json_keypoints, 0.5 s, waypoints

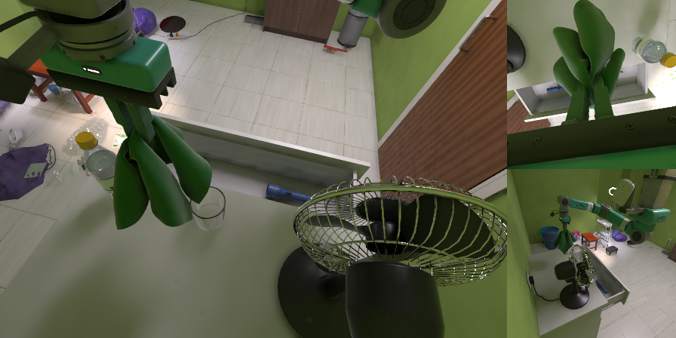R 443 -364 522, 0 0 -100, 0 -100 0, 8. Base. Camera 629 -189 774, -56 -5 -83, -23 97 9
{"arm": {"points": [443.7, -364.6, 641.5, 443.3, -350.3, 521.6, 443.4, -378.7, 521.5]}, "base": [0.0, 0.0, 0.000]}

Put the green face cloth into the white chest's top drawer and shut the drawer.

{"arm": {"points": [443.6, -364.5, 641.5, 443.3, -351.7, 521.5, 443.4, -377.3, 521.5]}, "base": [-141.7, 0.7, -0.003]}
